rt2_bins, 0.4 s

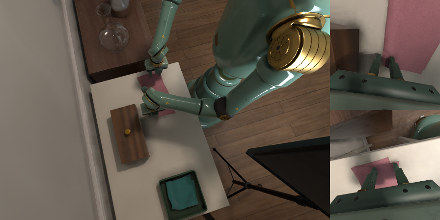R 422 45 837, 12 4 -99, -94 -32 -12, 44. L 420 274 841, 6 3 -100, -95 -31 -7, 24. Base. Camera 351 517 1738, 1 -28 -96, -100 -4 0

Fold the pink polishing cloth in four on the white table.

0 128 128 128 128 128 128 154 136 131 135 128 127 128 186 128 128 128
